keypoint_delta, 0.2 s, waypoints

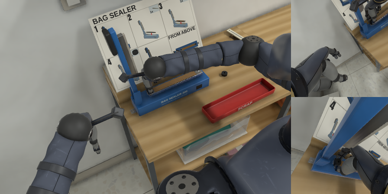R -74 721 683, -1 100 0, -20 0 98, 22, tips 16 28 124, 24 65 125, 6 66 125, -10 40 65, -21 39 59. L -236 626 408, 0 100 0, 41 0 -91, 70, tips 15 -4 125, 24 -89 126, 6 -89 125, -10 -40 66, -22 -39 60. Base. Camera 810, -9 74 66, 99 12 0

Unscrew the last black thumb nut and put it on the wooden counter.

R499500499496499518511499484t500512497i499497498m499496498r500500497l501500497 L501500500501499496497499505t500500500i500500500m500500500r500500501l501500500 B500500500
